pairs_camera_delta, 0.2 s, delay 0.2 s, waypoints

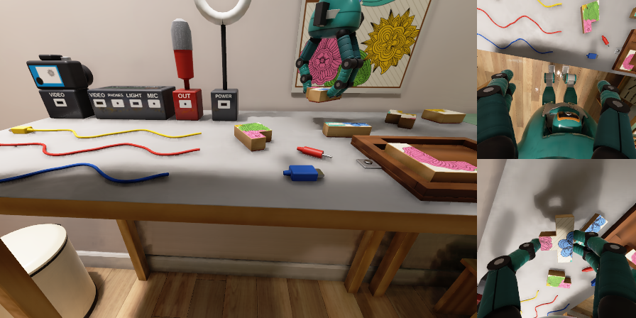R 169 -147 393, 0 89 45, 57 37 -73, 46, tips 0 -32 145, 12 31 146, -12 31 146. L -68 -183 111, 0 89 45, 100 -3 6, 126, tips 0 75 145, 12 -74 147, -12 -74 147. Base. Camera 906, 0 -89 -45

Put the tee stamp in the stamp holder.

R: position x=+7 y=+7 z=-15 rotation rx=-0.2 ry=-14.8 rz=-7.5 grip=-14 thumb thumb_x=+0 thumb_y=+13 thumb_z=-3 index index_x=+0 index_y=-10 index_z=-2 middle middle_x=+0 middle_y=-10 middle_z=-2 | L: position x=+0 y=+0 z=+0 | base forward=+0 left=+0 turn_left=+0.0
